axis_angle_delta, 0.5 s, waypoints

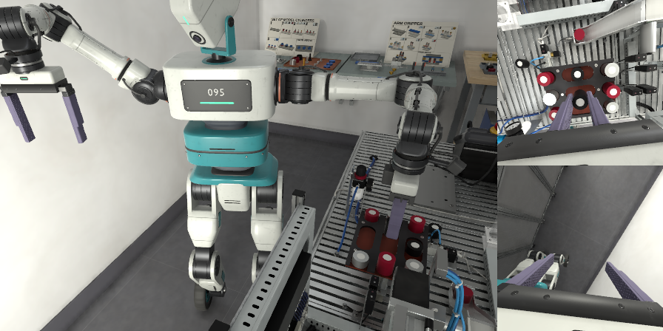R 386 -356 363, 0 0 -100, 0 -100 0, 128. L 428 462 161, 0 0 -100, 95 -32 0, 34. Base. Camera 1064 218 716, -84 -12 -52, -12 99 -4

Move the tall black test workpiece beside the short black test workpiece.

right position: 0.0 0.0 0.0
left position: 0.0 0.0 -3.3; rotation: 0.20 0.98 -0.07 0.1; gripper: 2.4
base: 0.0 0.0 0.0
